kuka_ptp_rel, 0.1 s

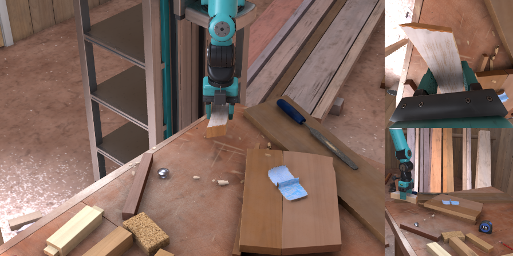R joints 51 43 124 0 14 0, 466 -390 103, 0 0 -100, 78 63 0, 50. Torso joints 830. Camera 1390 -1536 1137, -54 60 -60, 74 67 0

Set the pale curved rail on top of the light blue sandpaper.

PTP_REL {A1 -1.36, A2 0.73, A3 -2.44, A4 0.23, A5 1.68, A6 -0.18}
GRIP(40.0)
